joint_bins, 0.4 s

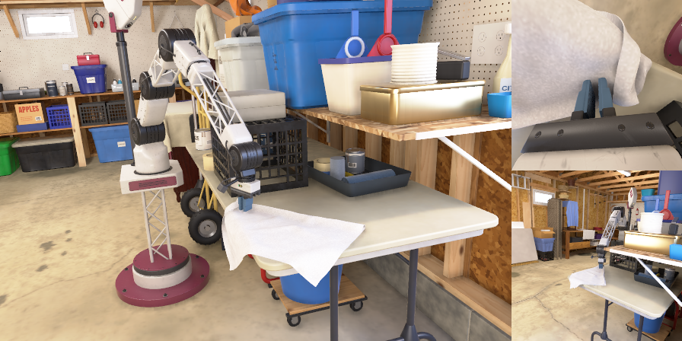R joints 73 43 9 81 -2 51 -105, 312 -954 760, -5 7 -100, -54 84 9, 10. Camera -3 -2274 1270, 25 93 -27, 96 -28 -6

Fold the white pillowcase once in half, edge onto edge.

128 127 129 129 128 126 128 60
